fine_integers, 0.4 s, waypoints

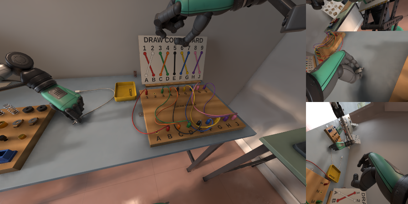R 503 -119 1101, 54 27 -80, 0 95 32, 13, tips 17 27 106, 17 68 108, 6 43 74, -10 40 66, -21 39 60. L 514 221 821, 1 0 -100, 50 86 0, 10, tips 15 -29 125, 15 -63 126, 7 -45 65, -10 -42 58, -22 -41 52. Base. Camera 214 -18 1166, 71 -18 -68, -19 -98 6
50338,-11928,110056,1182,25406,4169,1342,1726,2705,10629,1709,6762,10819,605,4332,7393,-974,4000,6605,-2132,3911,5960,51398,22058,82056,8186,30231,-27,973,1469,-2921,12481,1548,-6334,12554,658,-4454,6459,-1002,-4236,5761,-2210,-4080,5226,0,0,0

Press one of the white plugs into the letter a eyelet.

50065,-3311,110137,1179,25350,4225,1346,1720,2700,10630,1722,6786,10793,601,4326,7396,-979,3999,6589,-2091,3918,5937,52388,22525,85525,6454,30636,-15,1225,1477,-2730,12478,1525,-6545,12557,661,-4456,7101,-1005,-4050,6361,-2109,-3995,5713,-3,-3,1
